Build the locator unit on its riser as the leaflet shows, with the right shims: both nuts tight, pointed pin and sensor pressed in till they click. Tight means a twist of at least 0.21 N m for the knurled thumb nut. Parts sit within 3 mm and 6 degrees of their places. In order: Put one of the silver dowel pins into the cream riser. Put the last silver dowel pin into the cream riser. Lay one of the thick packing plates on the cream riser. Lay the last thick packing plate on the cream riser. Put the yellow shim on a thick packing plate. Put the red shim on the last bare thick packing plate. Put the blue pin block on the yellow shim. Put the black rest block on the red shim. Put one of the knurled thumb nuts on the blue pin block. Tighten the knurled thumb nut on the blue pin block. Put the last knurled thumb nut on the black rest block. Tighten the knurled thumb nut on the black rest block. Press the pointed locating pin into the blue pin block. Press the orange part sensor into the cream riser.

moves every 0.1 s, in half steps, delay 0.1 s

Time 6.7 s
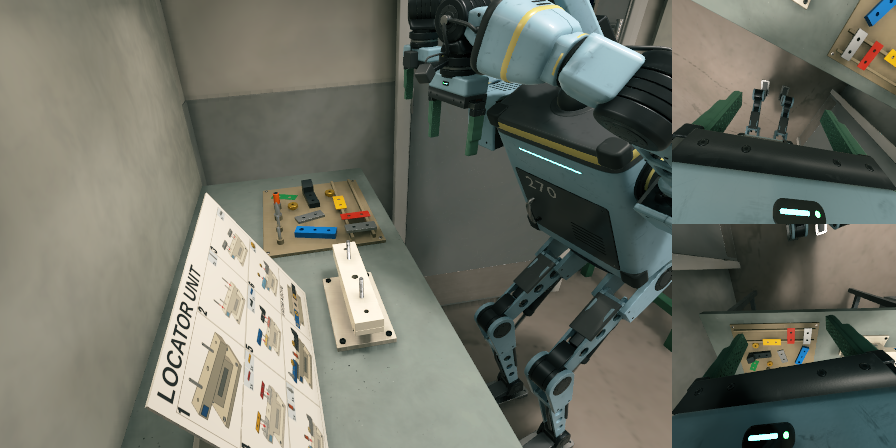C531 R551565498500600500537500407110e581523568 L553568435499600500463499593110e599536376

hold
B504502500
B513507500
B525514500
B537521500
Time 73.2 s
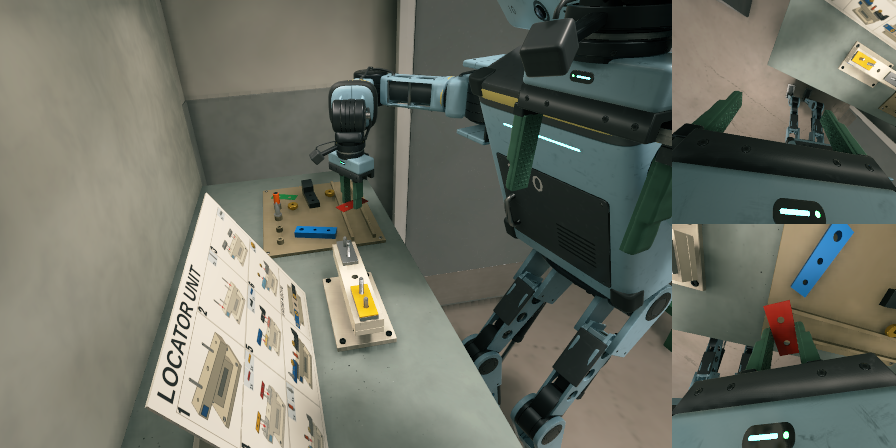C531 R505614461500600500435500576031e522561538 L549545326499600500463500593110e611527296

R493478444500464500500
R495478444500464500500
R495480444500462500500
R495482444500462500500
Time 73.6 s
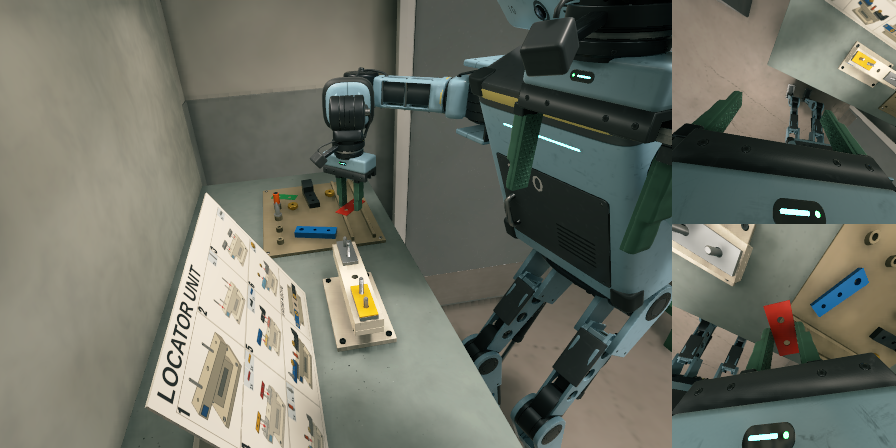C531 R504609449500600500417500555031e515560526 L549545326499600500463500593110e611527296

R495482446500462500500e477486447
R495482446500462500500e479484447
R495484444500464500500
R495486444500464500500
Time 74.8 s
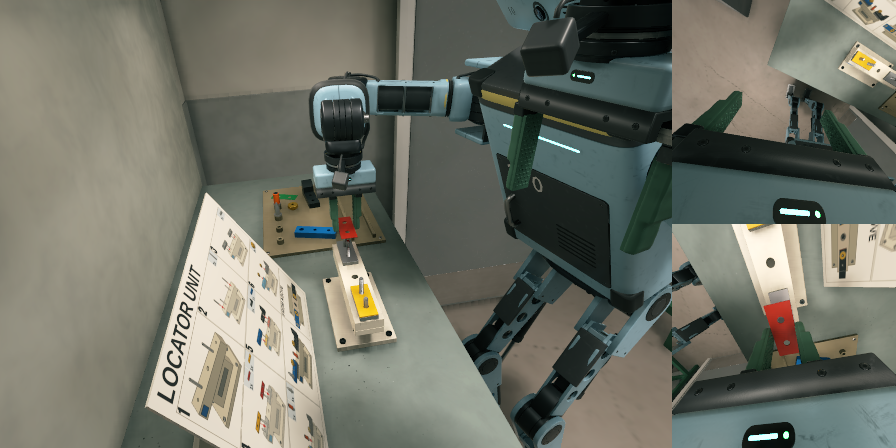C531 R501605417500600500401500484031e505557494 L549545326499600500463499593110e611527296

R498512500
hold
hold
hold
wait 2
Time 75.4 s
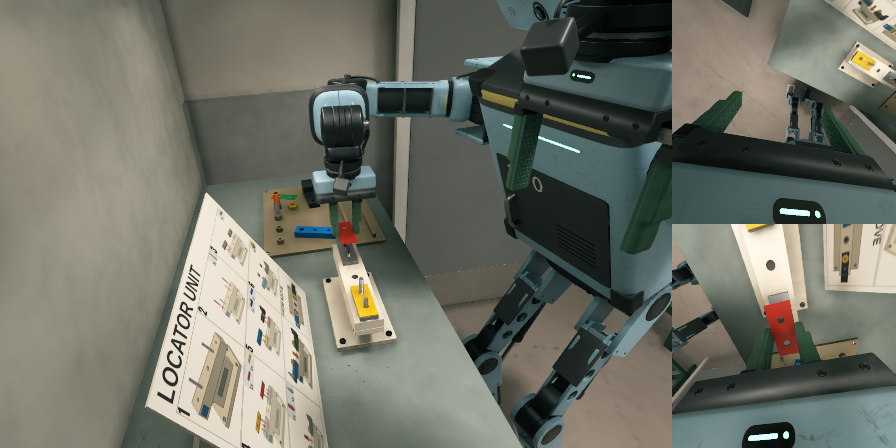C531 R501607417500600500401500484031e505558493 L549545326499600500463499593110e611527296

hold
R502504500
R502508500
R500510500
R500510500
R500510500
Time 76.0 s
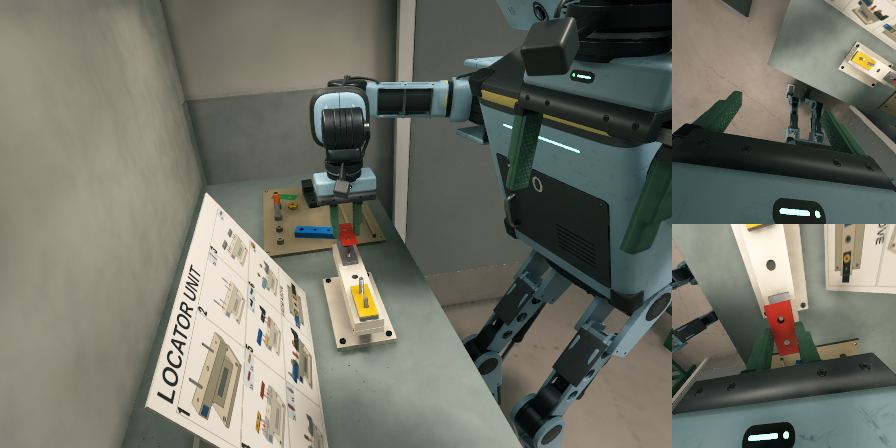C531 R501608417500600500401500484031e505559494 L549545326499600500463499593110e611527296

R500510500
R500506500
hold
hold
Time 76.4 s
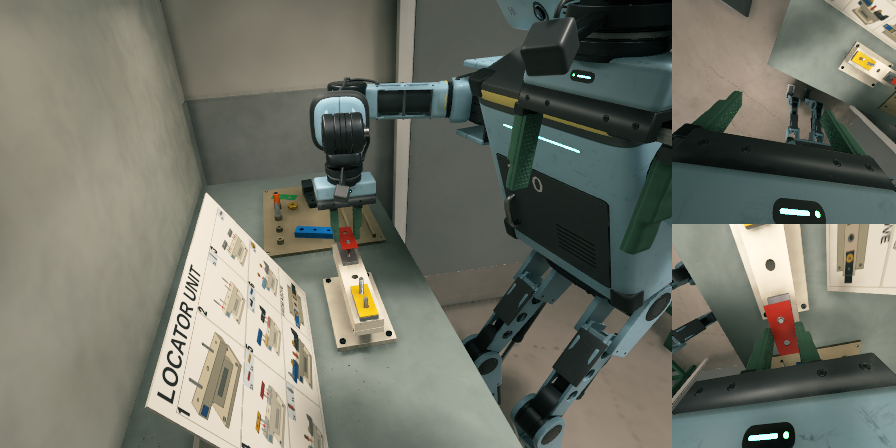C531 R501610417500600500401500484031e505560494 L549545326499600500463499593110e611527296

R500510500
R500520500
R500526500
R500528500
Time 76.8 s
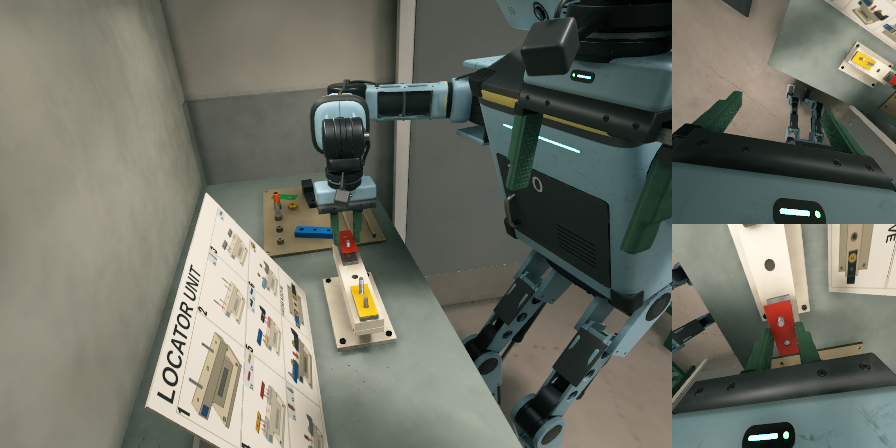C531 R501613417500600500401500484031e505561494 L549545326499600500463499593110e611527296

R500526500
R500518500
R500510500
hold
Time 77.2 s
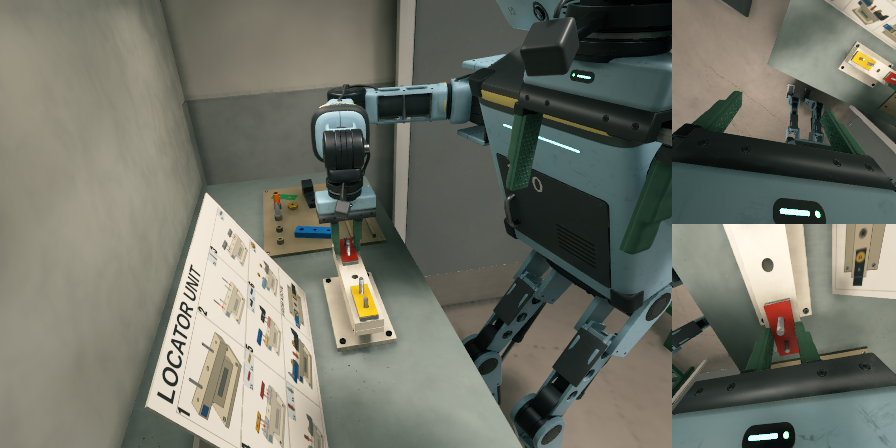C531 R501617417500600500401500484031e505563494 L549545326499600500463499593110e611527296

hold
R500502500500500500511
hold
hold
hold
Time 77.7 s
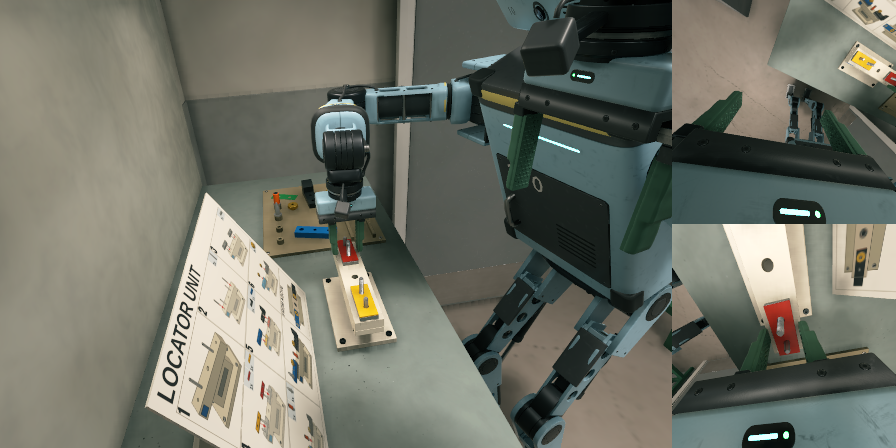C531 R501618417500600500401500484042e505564494 L549545326499600500463499593110e611527296

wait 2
R500480500
R500462502500502500506e500474500
R496458510500512500500
R493468522500524500500
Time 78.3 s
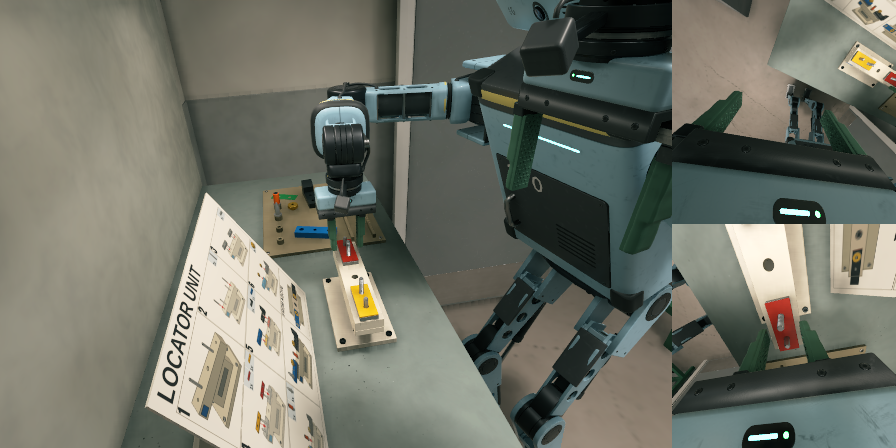C531 R501614417500600500401500484048e505561494 L549545326499600500463499593110e611527296

R489478529500534500500
R486486535500538500500
R488496535500538500500
R488500535500538500500
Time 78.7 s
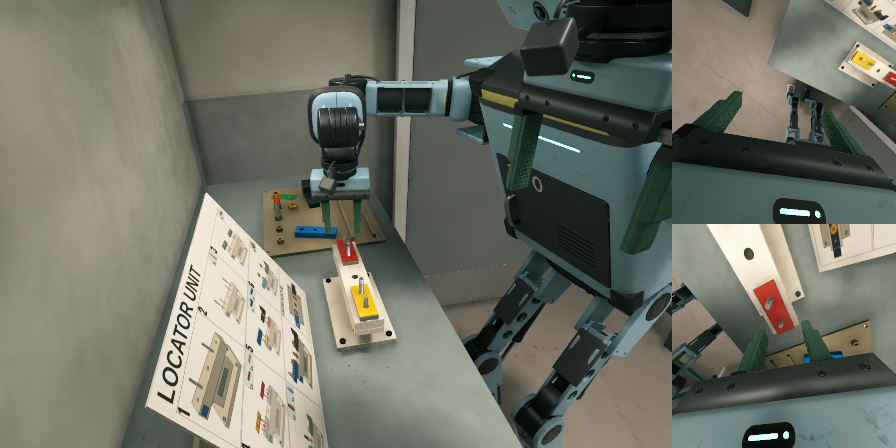C531 R499608423500600500400500507048e505558499 L549545326499600500463499593110e611527296

R488502535500538500500
R486502535500538500500
R486504535500538500500
R488506535500538500500
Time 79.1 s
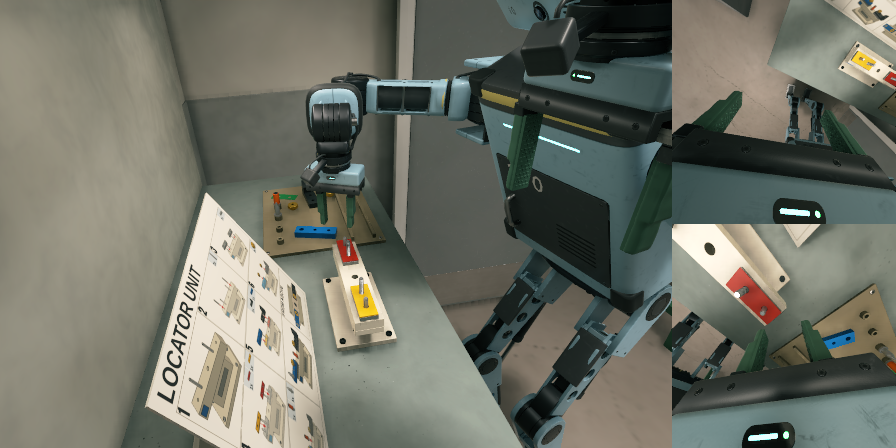C531 R496609430500600500406500534048e507559506 L549545326499600500463499593110e611527296

R488506533500538500500
R486508533500540500500
R486508535500538500500
R488510535500538500500e512498533
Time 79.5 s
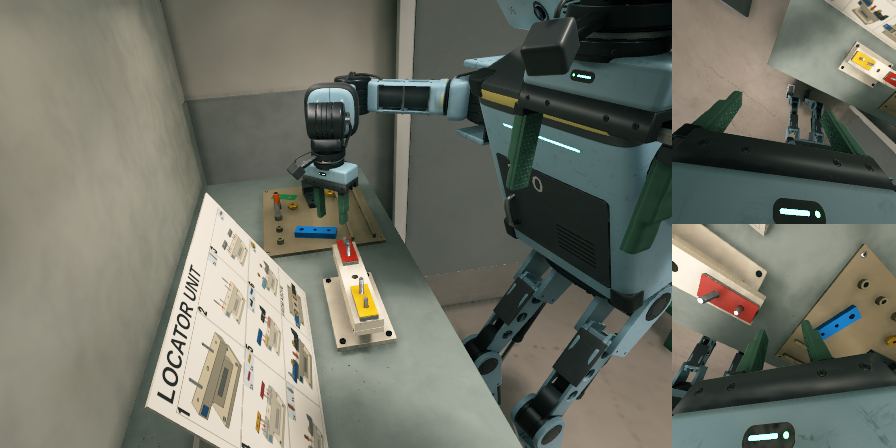C531 R493610438500600500420500560048e509560513 L549545326499600500463499593110e611527296

R488512535500538500500
R486512535500538500500
R486514535500538500500
R486514535500538502500
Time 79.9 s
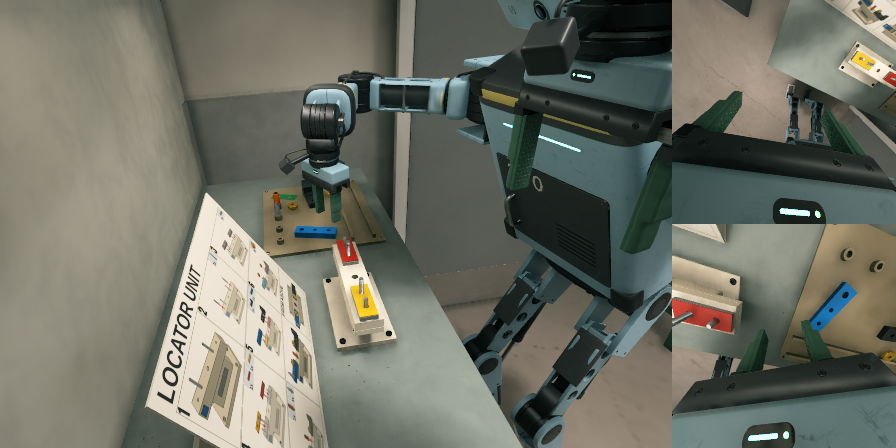C531 R490612446500600500440500580048e511560519 L549545326499600500463499593110e611527296

R488516535500538500500
R488516533500538500500
R486518533500538500500
R488520535500538500500
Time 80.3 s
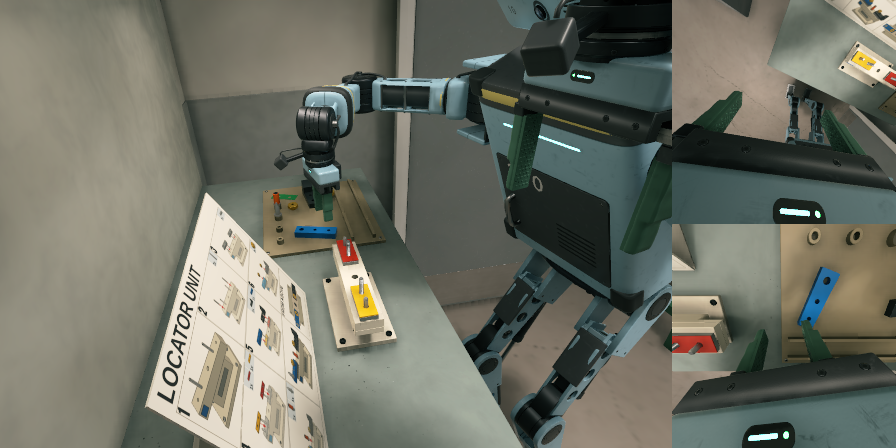C531 R488616453500600500466500594048e514562525 L549545326499600500463499593110e611527296

R488524537500540500500
R486526535500538500500
R486528531500536500500
R489530529502534500500
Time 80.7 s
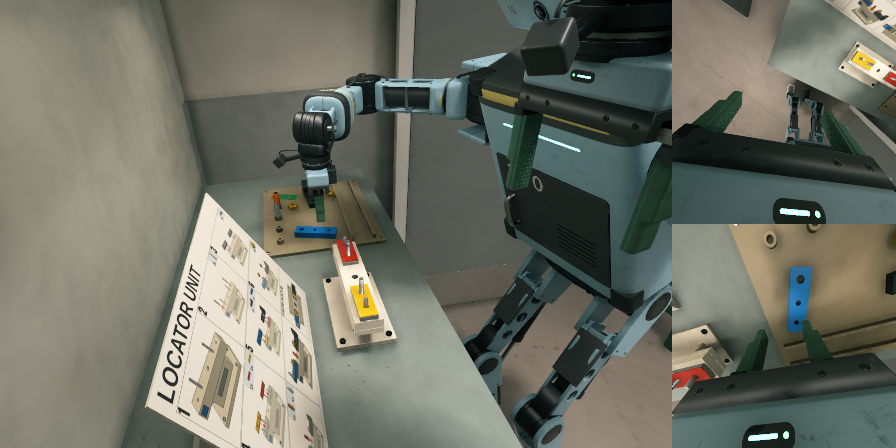C531 R485620461500600499494501600048e517564530 L549545326499600500463499593110e611527296

R491534526502526502500
R495538518500520502500e508506510
R498534510
R498522504500504500500
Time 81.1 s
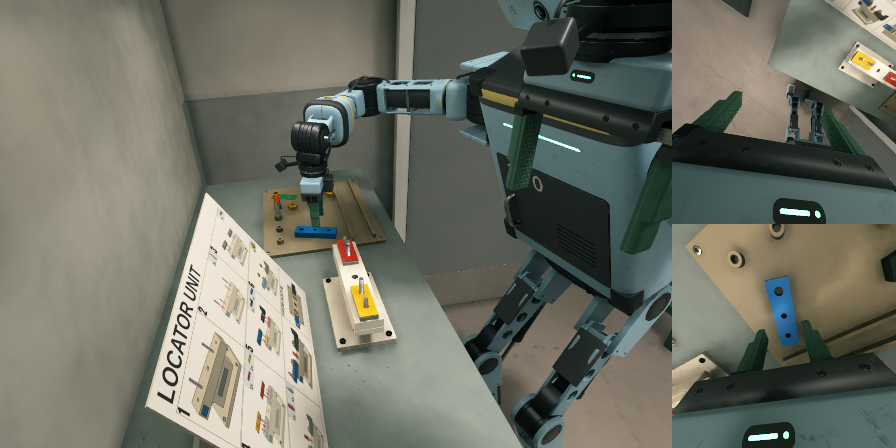C531 R483628466500600500514500599048e519566533 L549545326499600500463499593110e611527296

R500512500
R500506498
hold
hold
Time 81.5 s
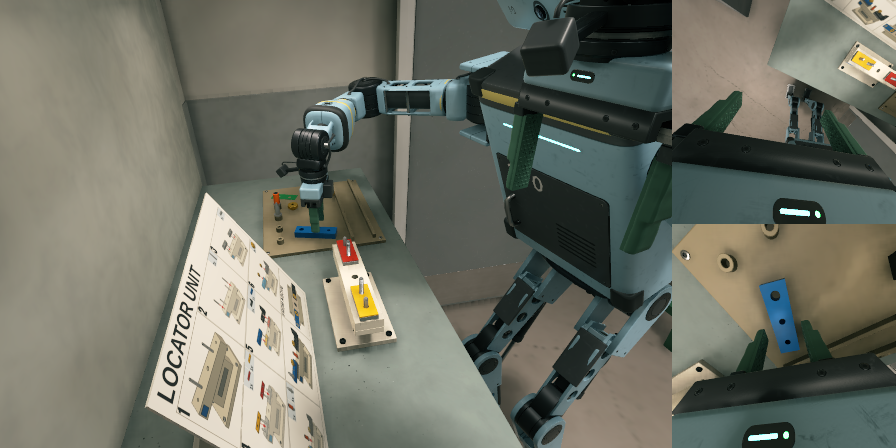C531 R483631466500600500516500599048e519567533 L549545326499600500463499593110e611527296

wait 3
R500506500
R502514500500498500500
R502522500
R500522500
